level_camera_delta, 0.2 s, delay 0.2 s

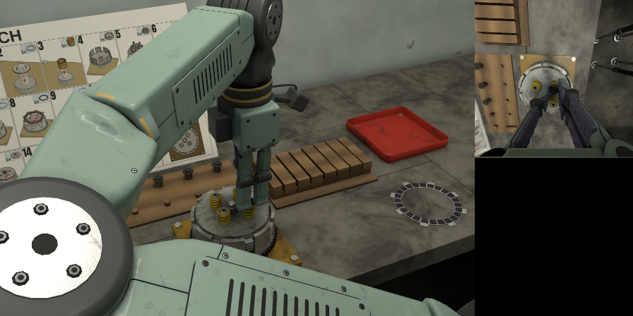R 4 419 525, 0 100 0, 40 0 -92, 16. Base. Camera 538, -1 57 82, 100 3 0

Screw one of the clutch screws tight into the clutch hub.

R499499500500401500500 B500500500
